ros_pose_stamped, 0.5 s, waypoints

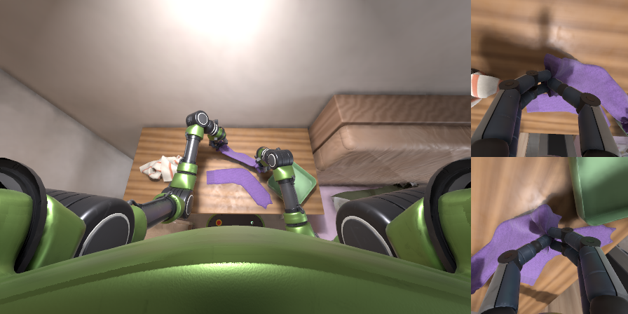R 402 -133 886, 0 0 -100, -84 -54 0, 0, tips 0 -6 142, 12 7 144, -12 6 144. L 522 91 885, 0 0 -100, -2 -100 0, 0, tips 0 5 142, 12 -6 144, -12 -7 144. Base. Head 0 66. Camera 93 0 1696, 41 0 -91, 0 -100 0
right_pose: {position: {x: 0.4019, y: -0.1327, z: 0.8855}, orientation: {x: 0.878, y: -0.478, z: 0.000, w: 0.000}}
right_gripper: {position: 0.0000}
right_thumb: {thumb_x: 0.0000, thumb_y: -0.0057, thumb_z: 0.1416}
right_index: {index_x: 0.0115, index_y: 0.0065, index_z: 0.1438}
right_middle: {middle_x: -0.0115, middle_y: 0.0065, middle_z: 0.1438}
left_pose: {position: {x: 0.5221, y: 0.0912, z: 0.8847}, orientation: {x: 1.000, y: -0.012, z: 0.001, w: 0.001}}
left_gripper: {position: 0.0000}
left_thumb: {thumb_x: 0.0000, thumb_y: 0.0050, thumb_z: 0.1415}
left_index: {index_x: 0.0115, index_y: -0.0061, index_z: 0.1439}
left_middle: {middle_x: -0.0115, middle_y: -0.0068, middle_z: 0.1441}
base: {forward: 0.0000, left: 0.0000, turn_left: 0.000}
head: {pan: 0.000, tilt: 1.152}

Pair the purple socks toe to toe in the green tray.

right_pose: {position: {x: 0.3397, y: -0.1242, z: 0.8783}, orientation: {x: 0.901, y: -0.433, z: 0.000, w: -0.002}}
right_thumb: {thumb_x: 0.0000, thumb_y: 0.0093, thumb_z: 0.1335}
right_index: {index_x: 0.0115, index_y: -0.0052, index_z: 0.1387}
right_middle: {middle_x: -0.0115, middle_y: -0.0051, middle_z: 0.1385}
left_pose: {position: {x: 0.4418, y: 0.1142, z: 0.8794}, orientation: {x: 0.999, y: 0.041, z: -0.002, w: 0.002}}
left_thumb: {thumb_x: 0.0000, thumb_y: -0.0098, thumb_z: 0.1335}
left_index: {index_x: 0.0115, index_y: 0.0065, index_z: 0.1379}
left_middle: {middle_x: -0.0115, middle_y: 0.0052, middle_z: 0.1384}
head: {pan: 0.001, tilt: 1.151}
